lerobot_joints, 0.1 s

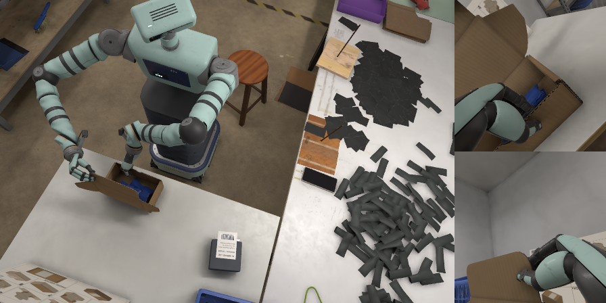R joints 63 61 -59 98 68 20 50, 612 -85 987, 18 96 -21, 83 -3 56, 0, tips 16 35 104, 18 46 106, 6 42 104. L joints 114 25 -109 105 76 -77 139, 493 -39 812, 0 0 -100, -100 4 0, 0, tips 14 -35 102, 18 -45 104, 4 -46 104. Torso joints 173. Base. Camera 819 379 1992, -42 -4 -91, -30 95 10
{"right_j1.pos": 63.0, "right_j2.pos": 61.4, "right_j3.pos": -59.3, "right_j4.pos": 98.4, "right_j5.pos": 68.4, "right_j6.pos": 20.4, "right_j7.pos": 50.1, "right_grip.pos": 0, "right_thumb_x.pos": 16.0, "right_thumb_y.pos": 35.1, "right_thumb_z.pos": 104.0, "right_index_x.pos": 17.7, "right_index_y.pos": 45.8, "right_index_z.pos": 105.7, "right_middle_x.pos": 5.9, "right_middle_y.pos": 41.7, "right_middle_z.pos": 104.4, "left_j1.pos": 114.5, "left_j2.pos": 25.5, "left_j3.pos": -108.8, "left_j4.pos": 104.6, "left_j5.pos": 76.0, "left_j6.pos": -76.9, "left_j7.pos": 139.0, "left_grip.pos": 0, "left_thumb_x.pos": 13.7, "left_thumb_y.pos": -35.5, "left_thumb_z.pos": 102.3, "left_index_x.pos": 17.9, "left_index_y.pos": -45.1, "left_index_z.pos": 104.1, "left_middle_x.pos": 4.0, "left_middle_y.pos": -46.1, "left_middle_z.pos": 103.5, "t1.pos": 173.0, "forward.pos": 0.0, "left.pos": 0.0, "turn_left.pos": 0.0}

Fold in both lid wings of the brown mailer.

{"right_j1.pos": 61.2, "right_j2.pos": 59.4, "right_j3.pos": -59.4, "right_j4.pos": 96.5, "right_j5.pos": 59.2, "right_j6.pos": 28.9, "right_j7.pos": 45.7, "right_grip.pos": 0, "right_thumb_x.pos": 16.3, "right_thumb_y.pos": 62.3, "right_thumb_z.pos": 89.0, "right_index_x.pos": 15.9, "right_index_y.pos": 25.1, "right_index_z.pos": 94.7, "right_middle_x.pos": 4.5, "right_middle_y.pos": 34.2, "right_middle_z.pos": 100.1, "left_j1.pos": 114.4, "left_j2.pos": 25.5, "left_j3.pos": -108.8, "left_j4.pos": 104.5, "left_j5.pos": 76.0, "left_j6.pos": -76.8, "left_j7.pos": 138.9, "left_grip.pos": 1, "left_thumb_x.pos": 16.1, "left_thumb_y.pos": -56.9, "left_thumb_z.pos": 91.2, "left_index_x.pos": 16.4, "left_index_y.pos": -29.2, "left_index_z.pos": 96.2, "left_middle_x.pos": 4.1, "left_middle_y.pos": -39.8, "left_middle_z.pos": 100.3, "t1.pos": 172.9, "forward.pos": -0.1, "left.pos": -0.1, "turn_left.pos": 0.0}
